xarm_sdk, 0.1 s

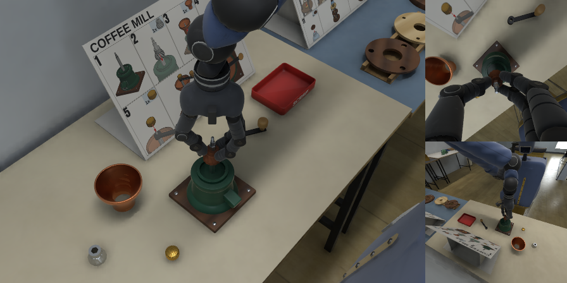R 504 30 171, 0 0 -100, -71 -71 0, 12, tips 0 -20 176, 15 16 178, -15 14 177. Camera 103 434 873, 45 -46 -77, -71 -70 0
arm.set_servo_cartesian([504.0, 30.0, 170.9, 180.0, 0.1, -44.9])
arm.set_gripper_position(68)
arm.move_thumb(0.0, -19.6, 176.1)
arm.move_index(15.2, 15.6, 177.6)
arm.move_middle(-15.2, 14.5, 177.2)

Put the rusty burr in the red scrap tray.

arm.set_servo_cartesian([503.6, 30.2, 185.9, 180.0, 0.1, -44.9])
arm.set_gripper_position(0)
arm.move_thumb(0.0, -3.5, 169.1)
arm.move_index(15.2, 3.3, 172.7)
arm.move_middle(-15.2, 3.2, 172.5)
